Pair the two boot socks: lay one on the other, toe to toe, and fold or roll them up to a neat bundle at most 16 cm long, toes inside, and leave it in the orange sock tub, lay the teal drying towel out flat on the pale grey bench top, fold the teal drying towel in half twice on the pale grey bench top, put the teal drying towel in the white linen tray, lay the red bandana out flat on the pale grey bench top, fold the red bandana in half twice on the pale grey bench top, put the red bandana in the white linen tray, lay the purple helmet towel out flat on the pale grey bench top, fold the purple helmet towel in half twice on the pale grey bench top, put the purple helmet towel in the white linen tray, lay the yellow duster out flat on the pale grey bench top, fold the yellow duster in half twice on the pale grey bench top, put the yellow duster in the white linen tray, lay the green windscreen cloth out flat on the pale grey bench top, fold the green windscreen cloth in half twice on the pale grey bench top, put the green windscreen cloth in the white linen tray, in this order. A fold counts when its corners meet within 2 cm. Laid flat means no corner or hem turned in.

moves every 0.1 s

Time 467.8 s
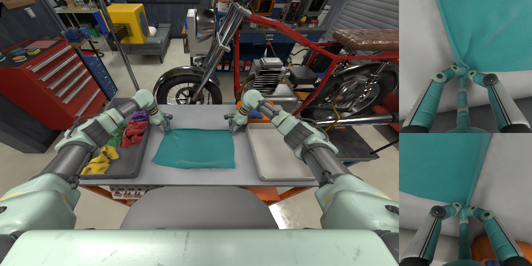C552 R547658377477597501525505597000t500490648i495505644m493500647e582589311 L445658378522598500523495403003t500506647i511499646m497488646e410586313 E500552

Ri474477468
R500499500499504498500 L499500500499496503500
hold
hold
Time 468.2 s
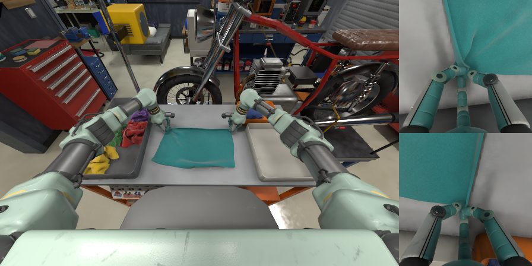C552 R546658379483598500534506594000t500490648i495505643m493500647e580589313 L445658380517599500533494406003t500506647i511500646m497488646e413586314 E500552

hold
hold
R501492495501497502500 L499493495501503497500
R502485491502493505500 L499485491502507495500
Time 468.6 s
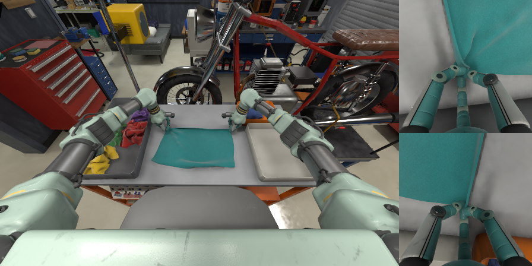C552 R547658378482598500533506594000t500490648i495505643m493500647e580589313 L445658380518598500531494405003t500506647i511499646m497488646e413585314 E500552

R502474485504488509500 L498474484504512491500
R501466481505485512500 L499465480505515488500
R501460478506483514500 L499459476506517486500
R501457476506482515500 L499456476506518485500
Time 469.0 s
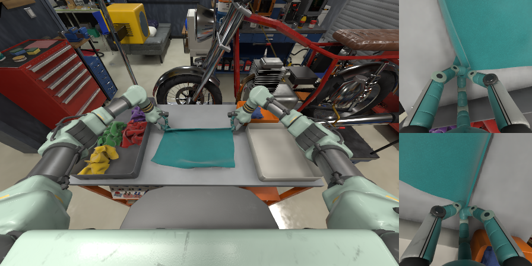C552 R547649374472596502519504598000t500490648i495505643m492500647e591588308 L445649375528596501518496402004t500506647i511499646m497488646e401584309 E500552

R501455475505483515500 L499454475505517485500
R501454475504486514500 L499452475504515486500
R501451475503490513500 L500450474503510487500
R501448474502495511500 L500448473502506489500
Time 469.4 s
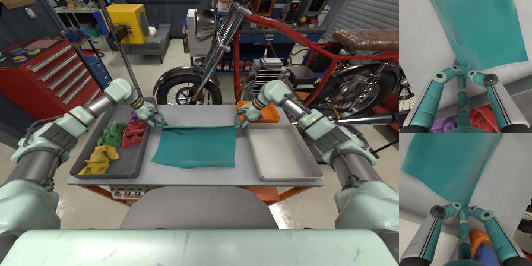C552 R547633365455590501502500600000t500490648i495505643m492500647e603585302 L445633367544590500500500400004t500506647i511499646m496489646e390581303 E500552

R500447473501498510500 L499448472501502490500
R499447472500499509500 L499447472500501490500
R499449471499499509500 L499448472499500490500
R500449471499500509500 L500448472499500491500
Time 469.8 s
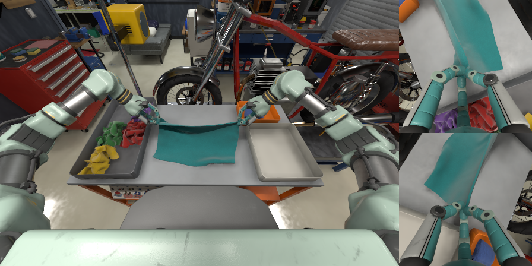C552 R546616357447585501501499600000t500490648i495505643m492500647e612580297 L445616358553585500500501400004t500506647i511500646m496489646e380575297 E500552

R501450470499500510500 L500449471499500491500
R501450469499500510500 L499451469500501491500
R502451466500499510500 L499453467500501490500
R502452464500499510500 L499455465500501490500
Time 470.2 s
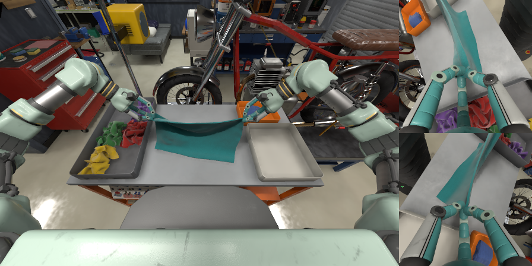C552 R547600347438579501501499600000t500490648i495505643m492500647e620573291 L445600348562579500499501400004t500506647i511500647m496489646e373569291 E500552

R502455461500500509500 L499457462500500491500
R502458459499500509500 L499459459500500491500
R501461457499500508500 L499461455500500492500
R501463455499499507500e518490475 L499464453499501492500
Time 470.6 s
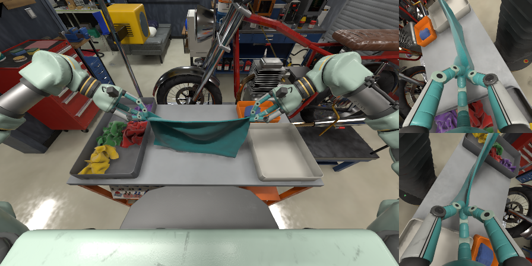C552 R547588336432573501501500600000t500490648i495505643m492500647e628568283 L445589337568573501500501400004t500506647i511500647m496489646e365564282 E500552

R500466453500499507500 L499467451499501493500
R501469451500499507500 L499470451499501493500
R501475449500500507500 L499475448500500493500
R502481446499500507500 L499480446500500493500
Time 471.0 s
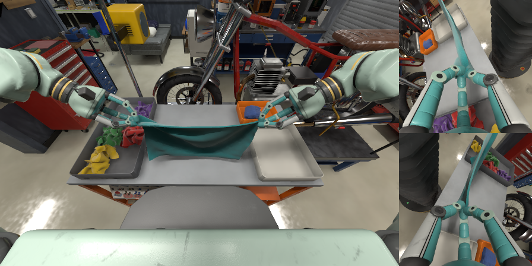C552 R547577319426567501501499600000t500490648i495505643m492500647e634564272 L445578320574567500500501400004t500506647i511500647m496489645e359560270 E500552

R501490444499500507500 L498489443500500493500
R501498443500499507500 L498498443499501493500
R500506444500499507500 L499507444500501493500
R500514447500499507500 L500514448500501493500
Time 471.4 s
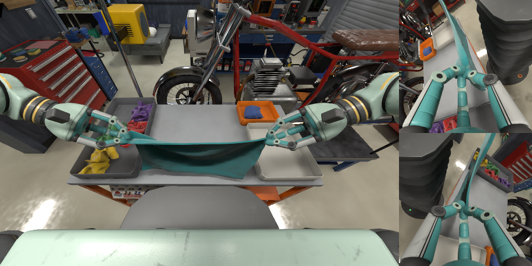C552 R547576303421562501501500600000t500490648i495505643m492500647e641559255 L444577304578562500500501400004t500506647i511500647m496489645e353555252 E500552

R500527460500500506500 L500527460500500494500
R501540473 L500540474
R501550487 L500551488
R501554494 L500554495
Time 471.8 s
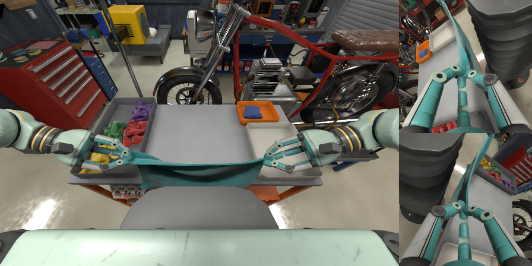C552 R547590293418558501501500600000t500490648i495505643m492500647e643551242 L445590295582558500500501400004t500506647i511500647m497489645e352550241 E500552

R501547497 L500547499
R500536497m539482463 L500536499
R500521496500500500500 L500521497500500500500
hold
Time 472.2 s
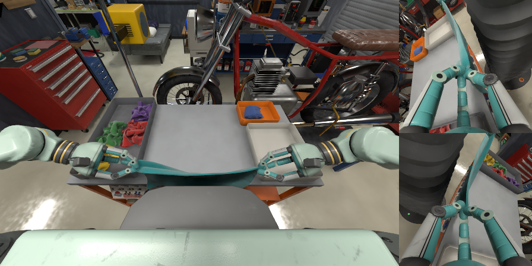C552 R547601292418557501501500600000t500490648i495504643m492500647e643554242 L445602294582558500500500400004t500506647i511500647m497489645e352553241 E500552

hold
hold
hold
hold
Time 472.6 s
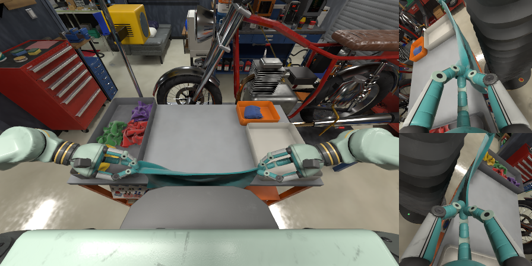C552 R547602292418557501501500600000t500490648i495504643m492500647e643554242 L445602294582558500500500400004t500506647i511500647m497489645e352553242 E500552

L500499500
hold
L500499500
hold
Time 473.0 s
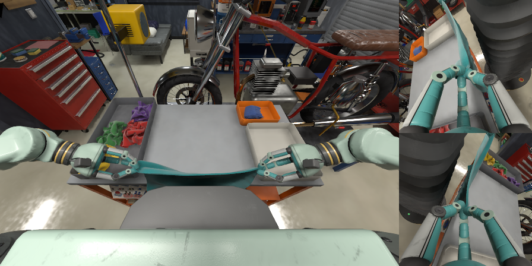C552 R547602292418557501501500600000t500490648i495504643m492500647e643554242 L445602294582558500500500400004t500506647i511500647m497489645e352553242 E500552

hold
hold
hold
hold
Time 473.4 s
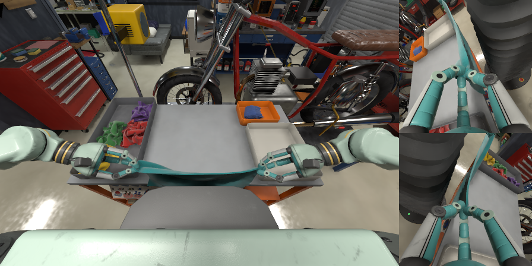C552 R547602292418557501501500600000t500490648i495504643m492500647e643554242 L445602294582558500500500400004t500506647i511500647m497489645e352553242 E500552

hold
R501502506 L501502505
R501506514500500499500 L501506513500501501500
R500511525500500498500 L501512524500501502500
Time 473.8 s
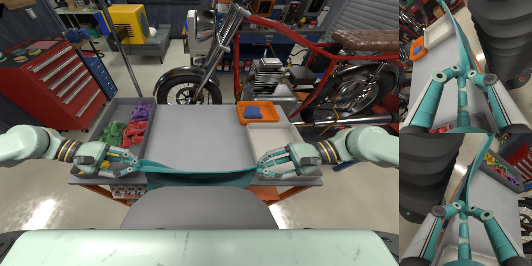C552 R547603295418558501501500600000t500490648i495504643m492500647e642556244 L445604297581558499499500400004t500506647i511500647m497489645e352554244 E500552

R500515533500500496500 L501516532500500503500
R500518537500500496500 L501519536500500504500
R500520538500500496500 L500520536501500504500
R500522537500500496500 L500521535501500504500
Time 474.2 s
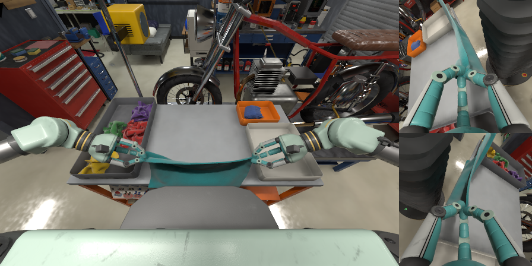C552 R547609306421561501501500600000t500490648i495504643m492500647e640566252 L445610308579561499499500400004t500506647i511500647m497489645e354563253 E500552

R500523535500500495500 L500522534501500505500
R499523534500500494500 L500523534500499506500
R498522533501500493500 L501523534500499507500
R497524533500500492500 L501525534500499508500e515517533
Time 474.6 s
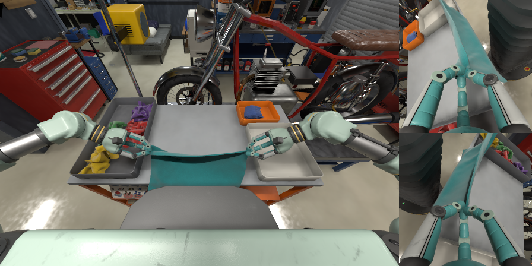C552 R547617318425566500500500600000t500490648i495504643m492500647e636575262 L445618319575566499499500400004t500506647i511500647m497489645e358570263 E500552

R498526533500500491500 L502526533501500509500e516515533
R499529532500500491500 L502527532501500509500
R500530531501501491500 L502528531500500509500
R500530530501501491500 L500528531500500509500
